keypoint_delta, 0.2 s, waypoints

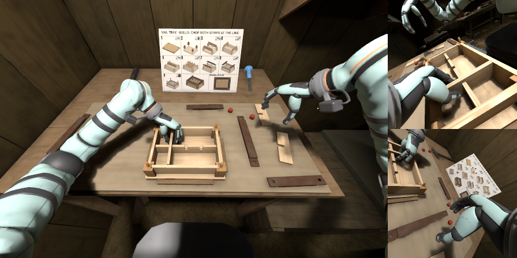R 242 278 290, 0 100 0, -49 0 87, 60, tips 13 3 105, 20 75 105, 6 75 105. L -79 406 269, 0 93 -37, -100 -1 -2, 4, tips 12 -30 105, 19 -46 106, 5 -47 105. Base. Head 1 42. Camera 462, 0 77 63, 100 0 0

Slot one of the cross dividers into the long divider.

R500500500502500496498500504t500499500i500501500m500501500 L500504500505501500496501500t503481492i498511495m500509496 B500500500 E500500
